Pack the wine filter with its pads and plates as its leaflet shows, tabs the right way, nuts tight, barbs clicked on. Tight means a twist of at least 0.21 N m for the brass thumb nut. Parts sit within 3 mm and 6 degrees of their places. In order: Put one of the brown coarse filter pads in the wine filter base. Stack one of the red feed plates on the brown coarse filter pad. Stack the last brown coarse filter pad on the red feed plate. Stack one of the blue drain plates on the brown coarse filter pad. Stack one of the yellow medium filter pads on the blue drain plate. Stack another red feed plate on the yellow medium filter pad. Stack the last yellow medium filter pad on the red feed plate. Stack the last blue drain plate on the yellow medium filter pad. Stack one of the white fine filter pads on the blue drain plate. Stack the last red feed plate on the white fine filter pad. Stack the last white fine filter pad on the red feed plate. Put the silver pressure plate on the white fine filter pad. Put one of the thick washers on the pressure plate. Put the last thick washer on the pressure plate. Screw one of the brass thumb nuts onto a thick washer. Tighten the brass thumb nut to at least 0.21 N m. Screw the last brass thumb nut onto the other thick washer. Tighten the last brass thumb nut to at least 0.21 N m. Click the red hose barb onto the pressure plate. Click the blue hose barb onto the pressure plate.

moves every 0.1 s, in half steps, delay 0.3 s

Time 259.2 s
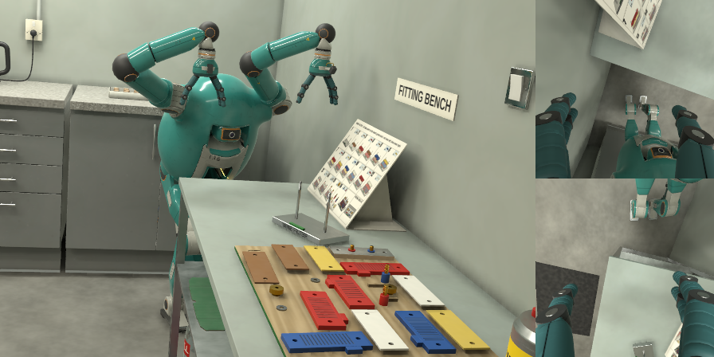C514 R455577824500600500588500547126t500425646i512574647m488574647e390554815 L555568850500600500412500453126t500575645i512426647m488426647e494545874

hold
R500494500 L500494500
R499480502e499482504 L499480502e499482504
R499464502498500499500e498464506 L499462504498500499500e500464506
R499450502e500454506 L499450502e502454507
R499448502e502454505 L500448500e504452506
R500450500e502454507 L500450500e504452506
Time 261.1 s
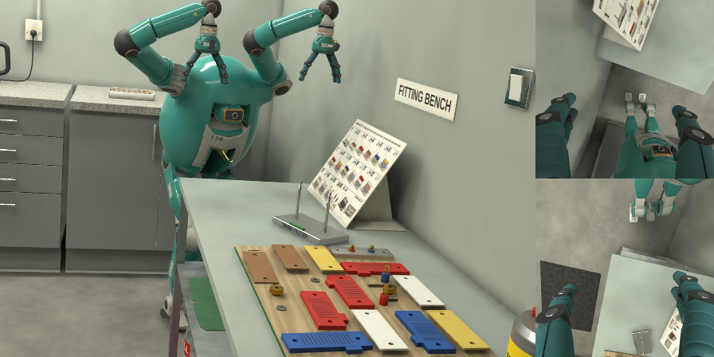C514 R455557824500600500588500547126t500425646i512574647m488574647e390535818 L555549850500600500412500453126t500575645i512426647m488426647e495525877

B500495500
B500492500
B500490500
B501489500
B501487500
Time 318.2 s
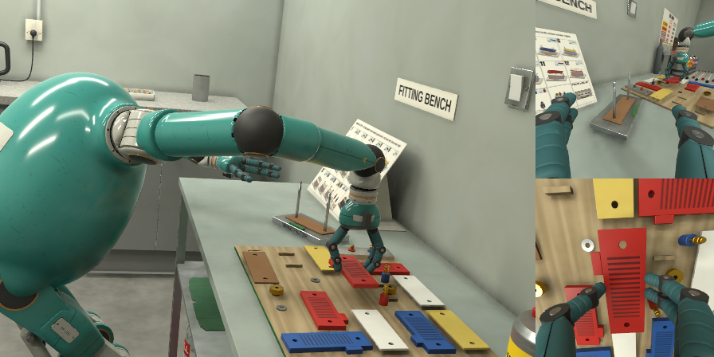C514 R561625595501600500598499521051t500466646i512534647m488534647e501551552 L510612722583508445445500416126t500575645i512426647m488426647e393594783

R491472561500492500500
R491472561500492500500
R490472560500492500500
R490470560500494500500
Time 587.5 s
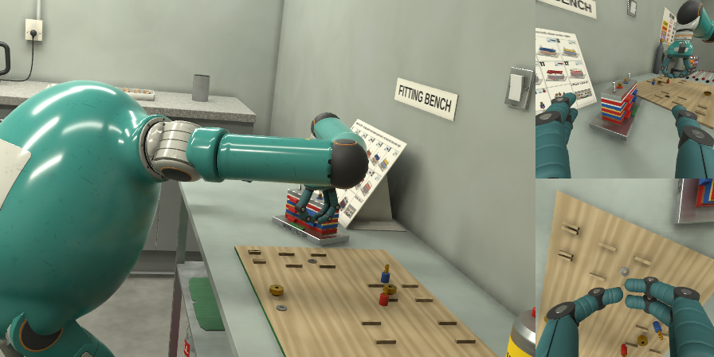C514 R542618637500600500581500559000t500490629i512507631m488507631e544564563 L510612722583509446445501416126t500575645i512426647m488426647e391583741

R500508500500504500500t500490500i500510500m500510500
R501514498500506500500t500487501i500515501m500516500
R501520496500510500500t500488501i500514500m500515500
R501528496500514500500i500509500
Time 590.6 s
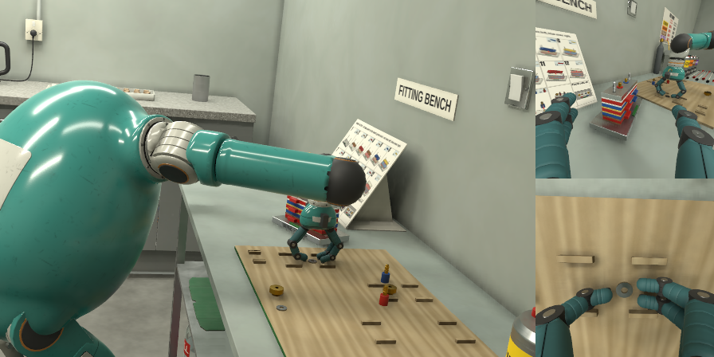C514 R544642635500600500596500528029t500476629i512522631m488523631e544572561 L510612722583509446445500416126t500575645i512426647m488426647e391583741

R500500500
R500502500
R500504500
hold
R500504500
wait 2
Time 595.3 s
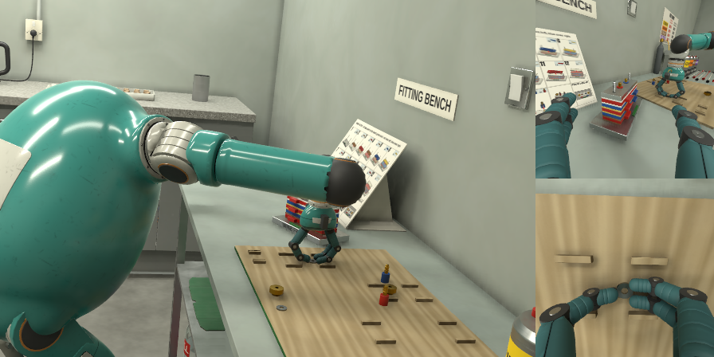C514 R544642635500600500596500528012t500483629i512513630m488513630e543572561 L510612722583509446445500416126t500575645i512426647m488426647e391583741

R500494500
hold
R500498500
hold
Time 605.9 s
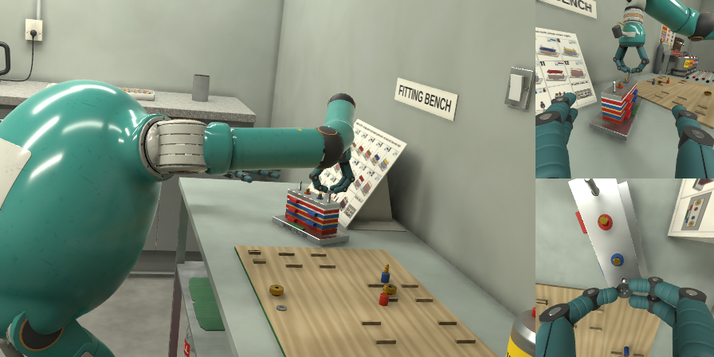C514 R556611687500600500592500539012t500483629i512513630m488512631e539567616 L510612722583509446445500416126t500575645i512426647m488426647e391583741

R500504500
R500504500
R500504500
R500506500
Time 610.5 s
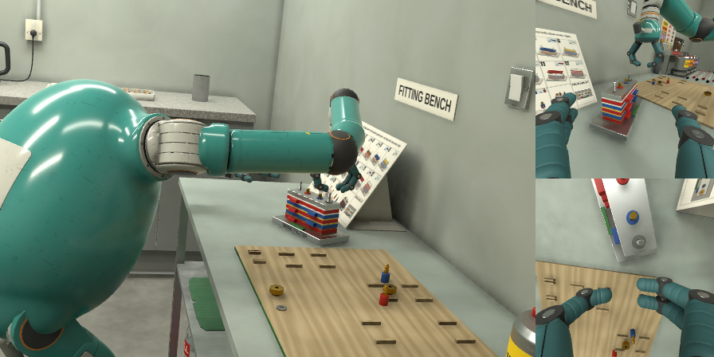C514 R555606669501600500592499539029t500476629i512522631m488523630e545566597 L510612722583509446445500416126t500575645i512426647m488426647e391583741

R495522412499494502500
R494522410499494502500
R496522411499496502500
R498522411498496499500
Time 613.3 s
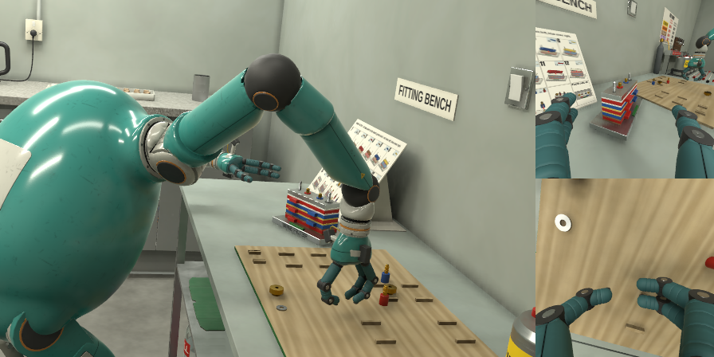C514 R552632557500600500582500557029t500476629i512522631m488523630e505525526 L510612722583509446445500416126t500575645i512426647m488426647e391583741

L498500499 B501502498
L497500497500498500500 B501504497
B502505496
L496500499500498500500 B502506495
L496500494500498500500 B503507493
L494500493500496500500 B503508492
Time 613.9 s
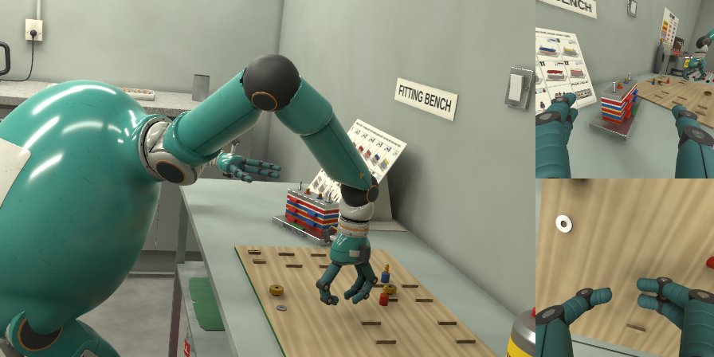C514 R551633557500600500582500557029t500476629i512522631m488523630e504525527 L510612722584509446446500416126t500575645i512426647m488426647e391583742

L493498495500496500500 B504509491
L494500493500496500500 B504511490
L495502492500496500500 B505512489
L492502493500496500500 B505512489
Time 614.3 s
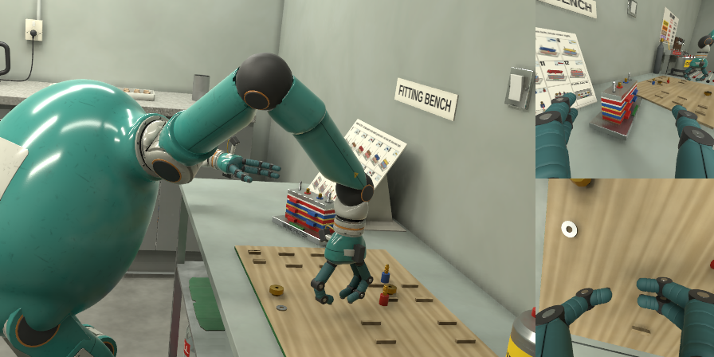C514 R549633557500600500584500555029t500476629i512522631m488523630e501525528 L510612722584509446446500416126t500575645i512426647m488426647e390584746

L492498493500496500500 B505513488
L493498491500494500500 B505514487
L491500490500494500500 B506514486
L490502492500494500500 B506515486
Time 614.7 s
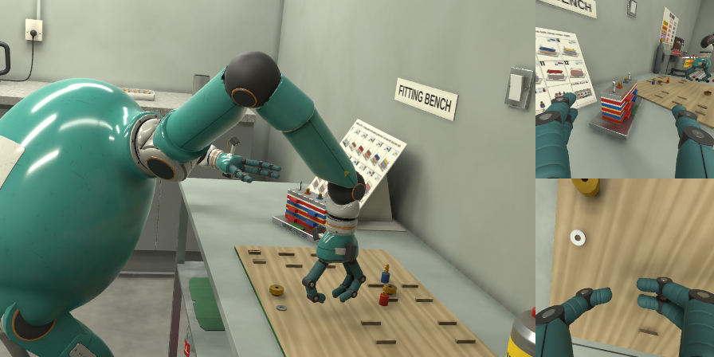C514 R545632558500600500585500552029t500476629i512522631m488523630e496525530 L510612722583509446445500416126t500575645i512426647m488426647e390584751

L493500491500494500500 B506515486
L491500490500494500500 B506516486
L489500489500496500500 B506516486
L491500490500496500500 B506516485
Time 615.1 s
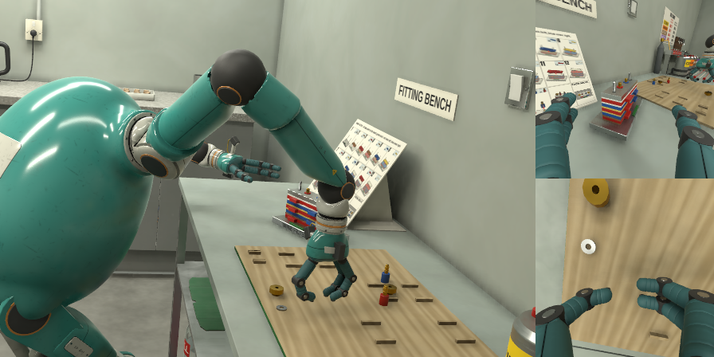C514 R540633558500600500587500548029t500476629i512522631m488523630e490525532 L510612722584509446446501416126t500575645i512426647m488426647e390585758

L491500490500494500500 B506515485
L492500488500494500500 B507515486
L491500490500494500500 B506515486
L492500493500494500500 B506515486
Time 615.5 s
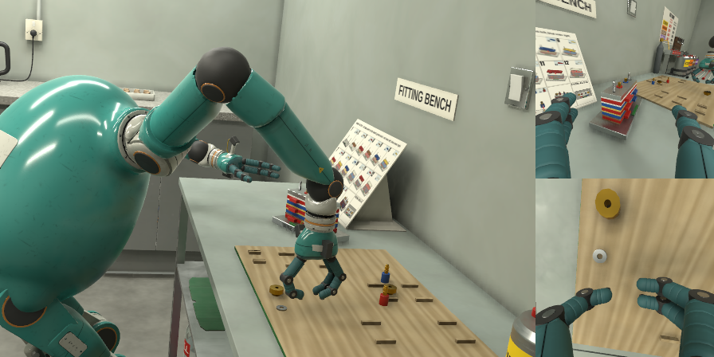C514 R535632559500600500590500545029t500476629i512522631m488523630e484525535 L510612722583509446445500416126t500575645i512426647m488426647e390586766

L492500493500494500500 B506514487
L493500491500496500500 B505513488
L493500491498496499500 B505512488
L493500491500496500500 B505512489
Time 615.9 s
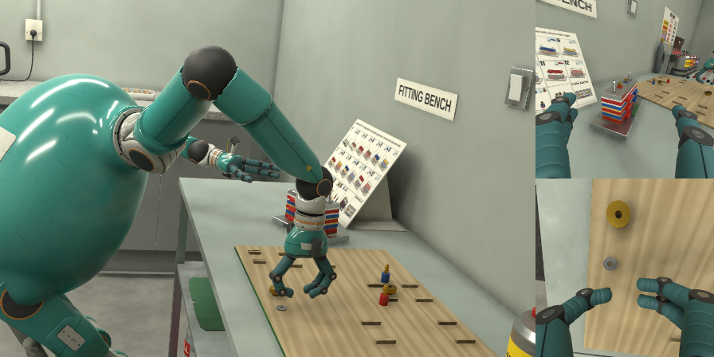C514 R530632560500600500591500541029t500476629i512522631m488523630e478525538 L510612722584509446446501416126t500575645i512426647m488426647e391589773

L493500491500496500500 B504511490
L496500494500496500500 B504510491
L496500494 B503509492
L496500494500498500500 B503508493
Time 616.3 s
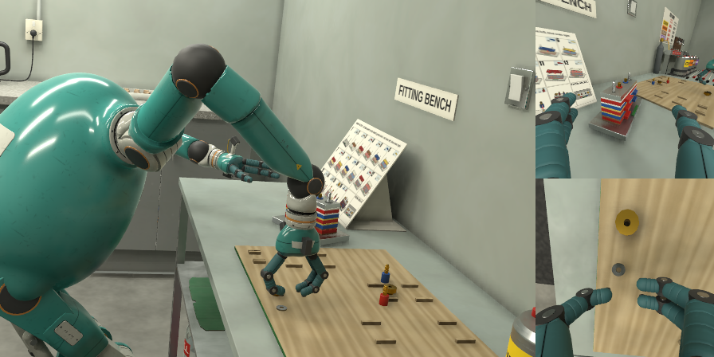C514 R526632561500600500593500538029t500476629i512522631m488523630e473525541 L510612722583509446445500416126t500575645i512426647m488426647e392591778

L495500496 B502506494
L497500497500498500500 B502505495
B502504497
L499500497500498500500 B501503498
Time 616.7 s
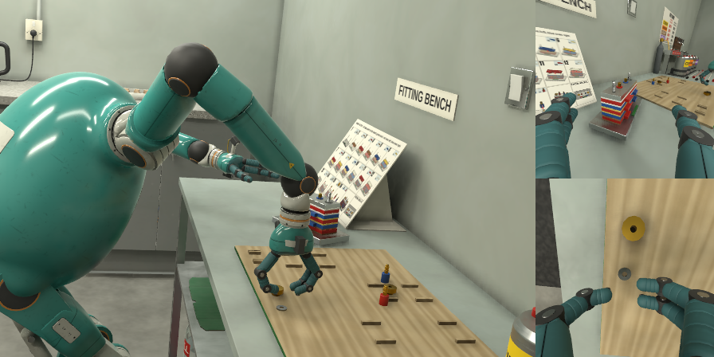C514 R523632562500600500594500535029t500476629i512522631m488523630e470525543 L510612722583509445445500416126t500575645i512426647m488426647e393593782

hold
hold
hold
hold
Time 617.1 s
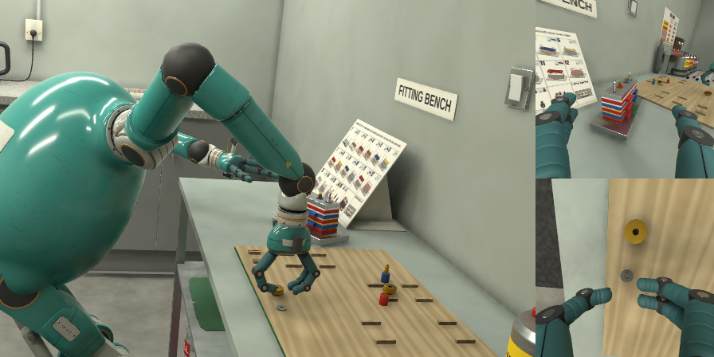C514 R522632562500600500594500535029t500476629i512522631m488523630e468525544 L510612722584509446446500416126t500575645i512426647m488426647e394594784

hold
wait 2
R500502500
R501506503
R501510503
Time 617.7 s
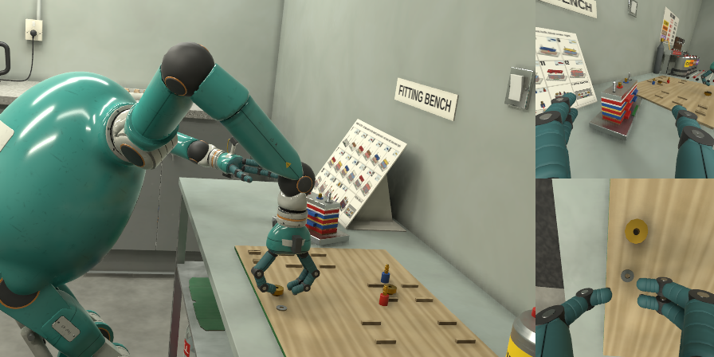C514 R522632562500600500594500535029t500476629i512522631m488523630e468525544 L510612722584509446446500416126t500575645i512426647m488426647e394594784

R501512503
R501512503
R501510503
R501510503
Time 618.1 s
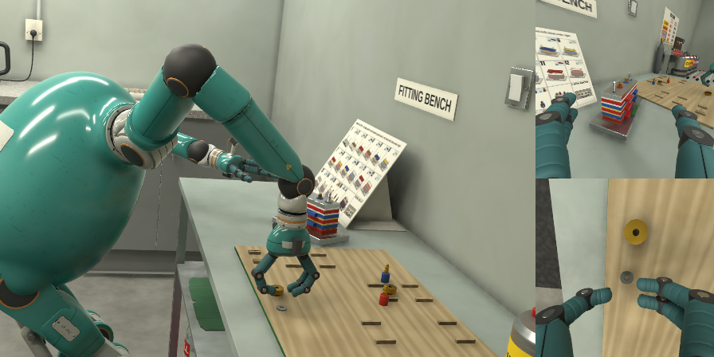C514 R522634563500600500594500534029t500476629i512522631m488523630e469526544 L510612722584509446446500416126t500575645i512426647m488426647e394594784

R501512503
R501512503
R501510503
R499510502
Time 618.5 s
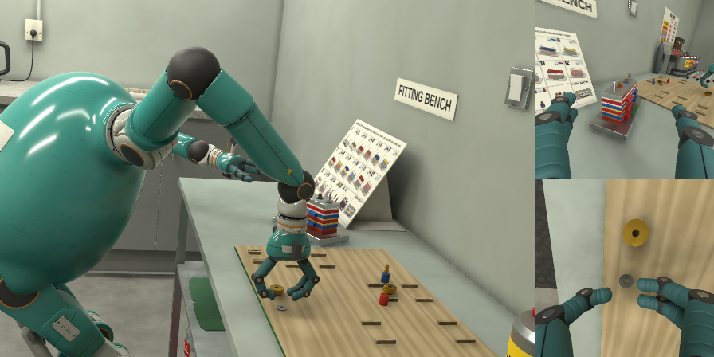C514 R522636563500600500594500535029t500476629i512522631m488523630e471527545 L510612722584509446446500416126t500575645i512426647m488426647e394594784

R500510500
R500512500
R500512500
R500512500
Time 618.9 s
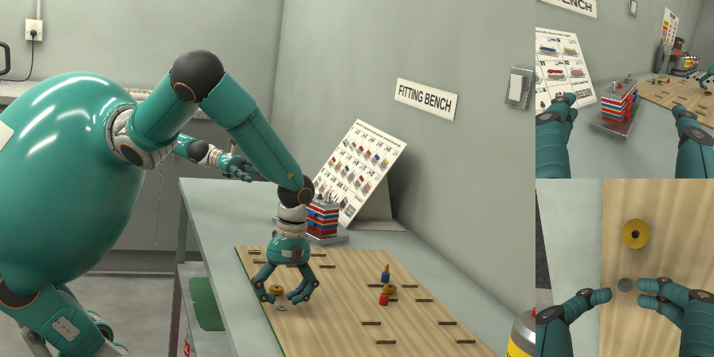C514 R522639564500600500594500535029t500476629i512522631m488523630e472528545 L510612722584509446446500416126t500575645i512426647m488426647e394594784

R500510500
R500506500
R500504500
R500504500
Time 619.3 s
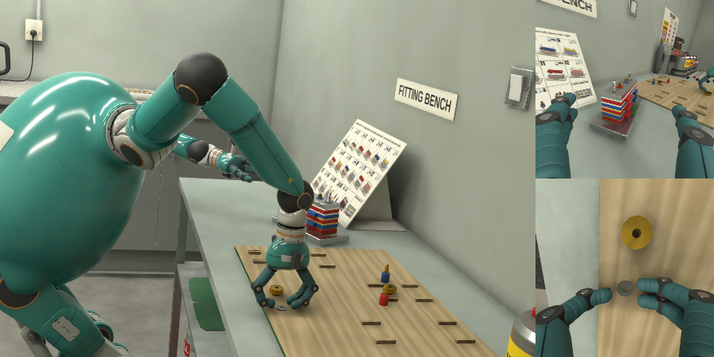C514 R522641564500600500594500535029t500476629i512522631m488523630e474529545 L510612722584509446446500416126t500575645i512426647m488426647e394594784

hold
hold
hold
hold
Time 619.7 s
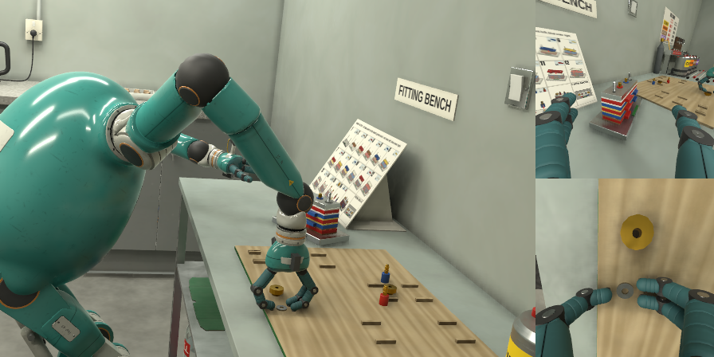C514 R522642564500600500594500535029t500476629i512522630m488523630e475529545 L510612722584509446446500416126t500575645i512426647m488426647e394594784

R500502500
Ri500501500
hold
Ri500501501
Rm500500501
R500504500
Rt500501500i500501501
Rm500500501
hold
Rt500503501i500499501m500498501
R500502500t500505501i500496501m500495501
Rt500504500i500495500
R500504500t500503500i500495500m500495500
Rt500503500i500495500m500495500
Ri500495500m500495500
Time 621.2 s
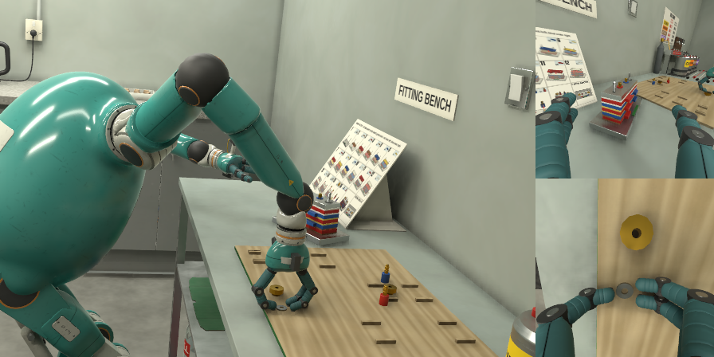C514 R522642564500600500594500535023t500480630i512520631m488520631e475529545 L510612722584509446446500416126t500575645i512426647m488426647e394595784

Rt500503500i500495500m500495500
Rt500503500i500495500m500495500
Rt500499500i500500501m500500501
Rt500501499i500499499m500499499
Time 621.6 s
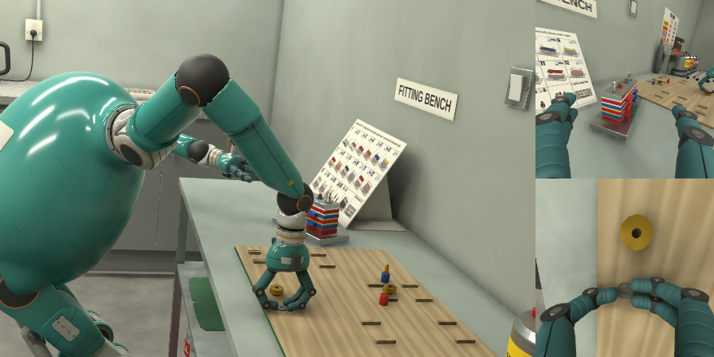C514 R522642564500600500594500535014t500483629i512514630m488514630e475529545 L510612722584509446446500416126t500575645i512426647m488426647e394594784

Rt500503498i500497498m500498498
hold
Rt500504499m500497499
Rt500503499
Ri500497499
R498502499t500502499
Ri500498499m500498499
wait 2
R500498500t500501500
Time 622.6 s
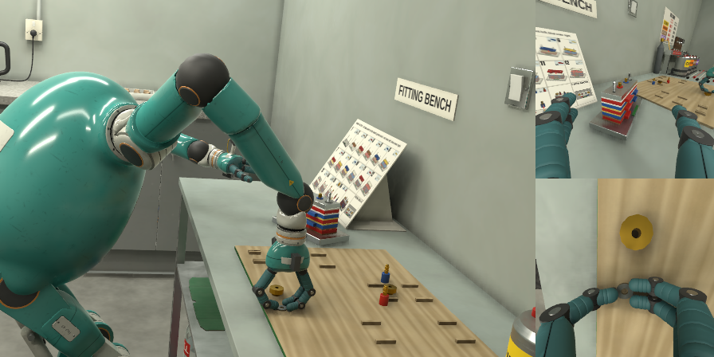C514 R522642564500600500594500535013t500483629i512513630m488513630e475529545 L510612722584509446446500416126t500575645i512426647m488426647e394594784

R500496500m500498500
R500494500i500498500
R500492500i500499500
R502488501
R502486501m500499499
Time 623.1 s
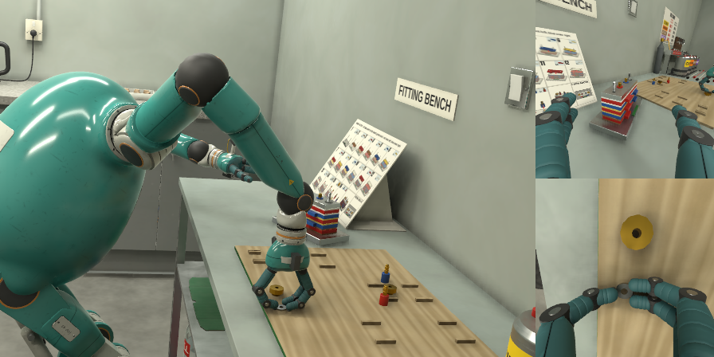C514 R522642564500600500594500535012t500483630i512513630m488513631e475529545 L510612722584509446446500416126t500575645i512426647m488426647e394594784

R500486500
R500488500
R500486500
R499486502
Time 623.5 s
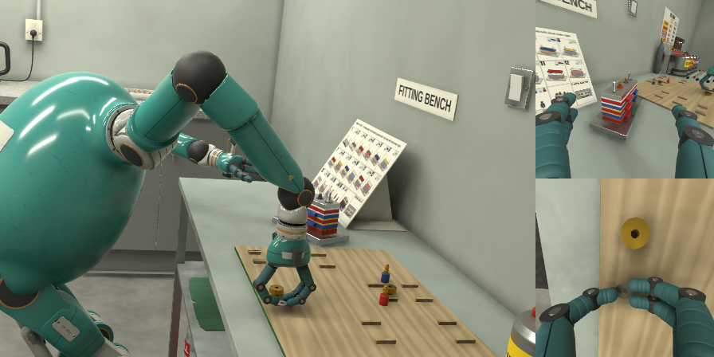C514 R522639564500600500594500535012t500483630i512513631m488513631e473528545 L510612722584509446446500416126t500575645i512426647m488426647e394594784

R501486503
R500488504
R502490505
R501492509
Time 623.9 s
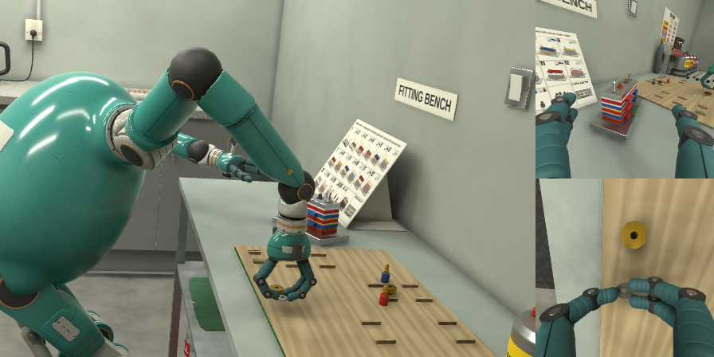C514 R522636564500600500594500535012t500483630i512513631m488513631e471527545 L510612722584509446446500416126t500575645i512426647m488426647e394594784

R500494511
R499496515
R500498517
R501500520
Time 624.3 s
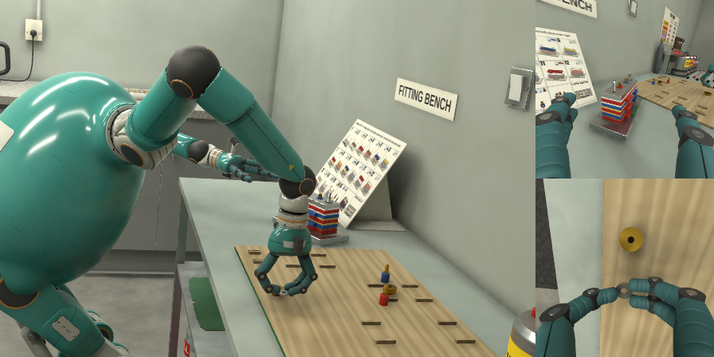C514 R523634565500600500594500535012t500483630i512513631m488513631e471526545 L510612722584509446446500416126t500575645i512426647m488426647e394594784

R502500522
R503500525
R504500527501498498500
R504502529
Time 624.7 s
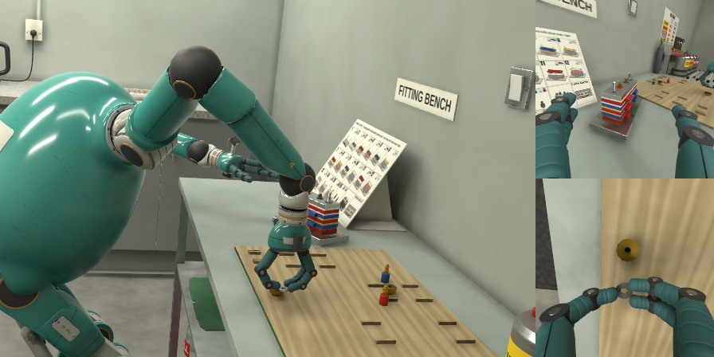C514 R523634569500600500594500535012t500483630i512513631m488513630e471526545 L510612722584509446446500416126t500575645i512426647m488426647e394594784

R504500529
R502500529
R502500529
R502500529
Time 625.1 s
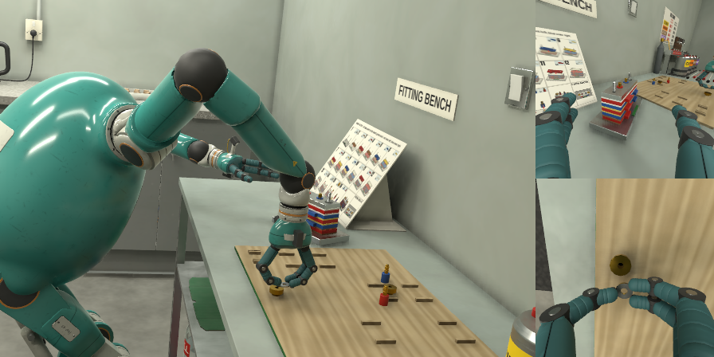C514 R523634575500600500594500535012t500483630i512513631m488513630e474527545 L510612722584509446446500416126t500575645i512426647m488426647e394594784

R504498529500498500500
R504498529
R504498527
R504500527
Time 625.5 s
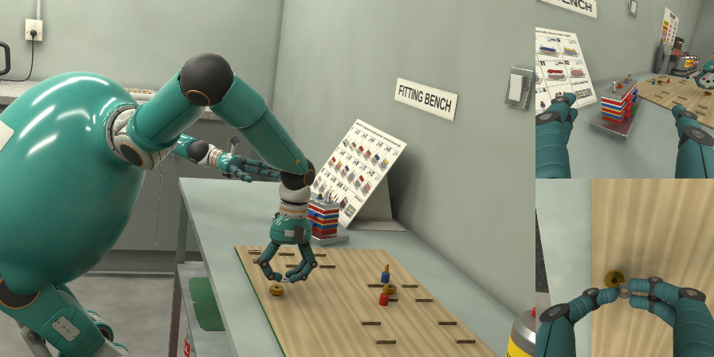C514 R524634582500600500593500536012t500483630i512513631m488513630e476529546 L510612722584509446446500416126t500575645i512426647m488426647e394594784

R502502529
R501502530500498500500
R501500530
R504500529
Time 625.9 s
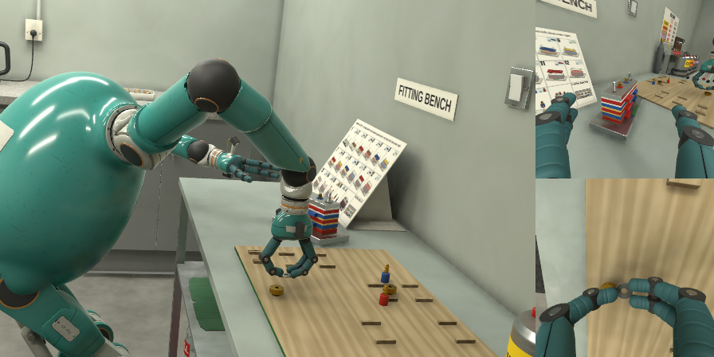C514 R525633588500600500593500536012t500483630i512513631m488513630e480531546 L510612722584509446446500416126t500575645i512426647m488426647e394594784

R504500529
R504500529
R503500531
R504502529500498500500
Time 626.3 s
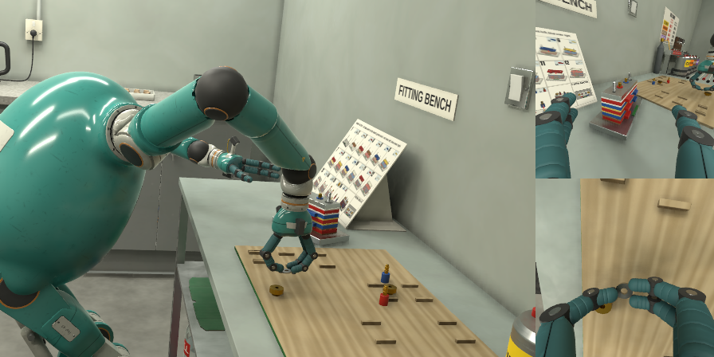C514 R525634594500600500593500537012t500483630i512513631m488513630e483534547 L510612722584509446446500416126t500575645i512426647m488426647e394594784

R503502531
R503500531
R503500531
R503500531
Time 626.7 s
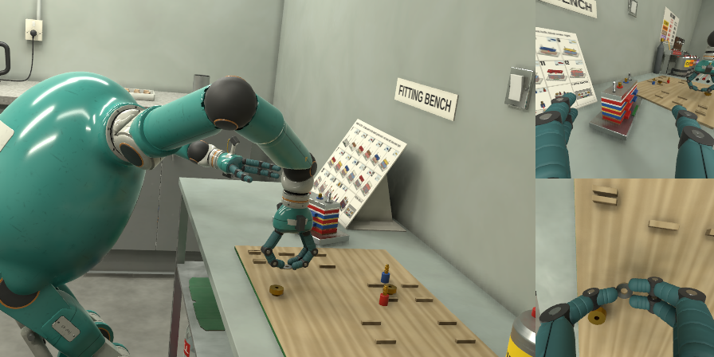C514 R526634601500600500593500538012t500483630i512513631m488513630e488538547 L510612722584509446446500416126t500575645i512426647m488426647e394594784

R504500529500498500500
R504500527
R503500527
R502498529
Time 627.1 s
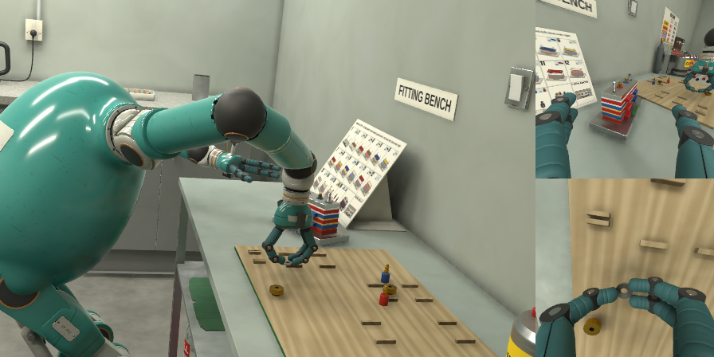C514 R527634607500600500593500538012t500483630i512513631m488513630e492543548 L510612722584509446446500416126t500575645i512426647m488426647e394594784

R502498529
R504500529
R504502529500498500500
R502502529
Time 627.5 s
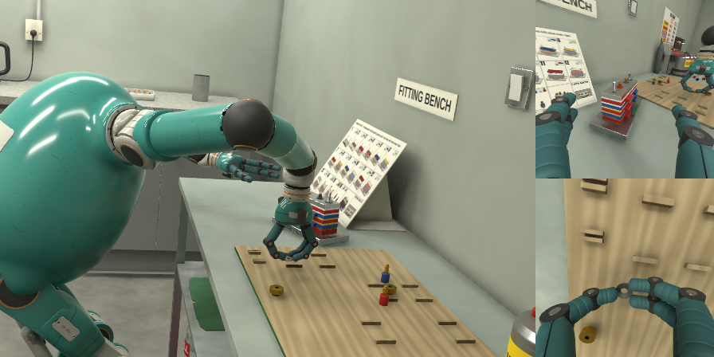C514 R527634613500600500592500539012t500483630i512513631m488513630e496548550 L510612722584509446446500416126t500575645i512426647m488426647e394594784

R502500529
R502500529
R503500527
R501500524
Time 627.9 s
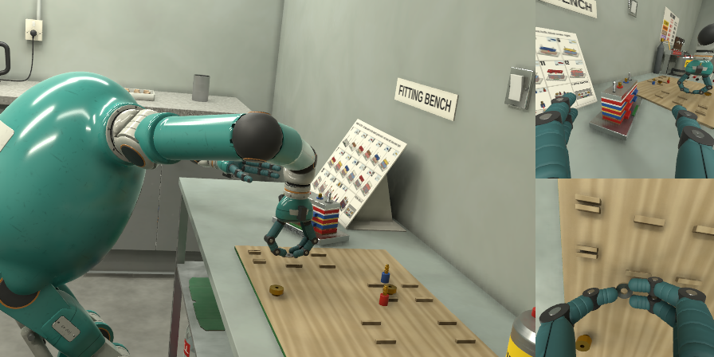C514 R528634620500600500592500539012t500483630i512513631m488513630e501553553 L510612722584509446446500416126t500575645i512426647m488426647e394594784

R502500522
R503500520501498498500
R502500516
R501500513
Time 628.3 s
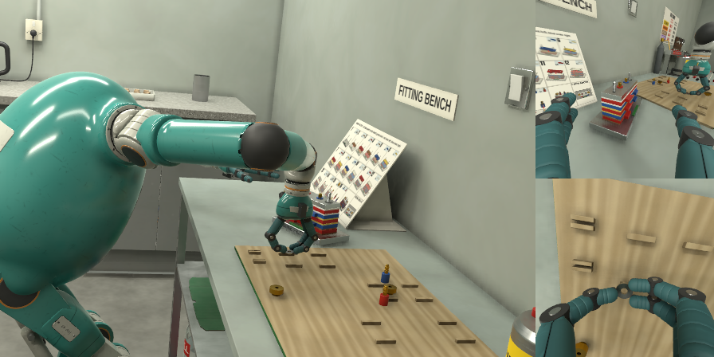C514 R528634625500600500592500539012t500483630i512513631m488513630e505558556 L510612722584509446446500416126t500575645i512426647m488426647e394594784

R499500513
R500500511
R502500507
hold
